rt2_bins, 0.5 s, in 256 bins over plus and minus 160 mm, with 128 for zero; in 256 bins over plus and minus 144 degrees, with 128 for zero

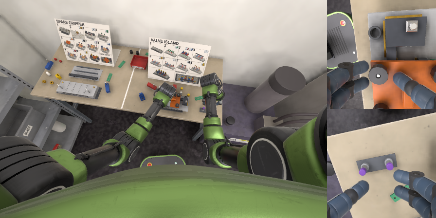R 465 -333 129, 0 0 -100, 35 94 0, 32, tips 0 -25 145, 12 24 147, -12 24 147. L 510 -69 90, -10 4 -99, 92 -37 -10, 30, tips 0 24 144, 12 -25 146, -12 -23 146. Base. Head -4 67. Camera 92 -6 965, 39 -3 -92, -7 -100 0

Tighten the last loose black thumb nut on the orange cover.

0 128 128 128 128 128 128 191 128 128 128 128 128 128 128 128 128 123 111 145 128 128 144 187 128 129 129 128 129 128 128 130 128 128 128 128 128 128
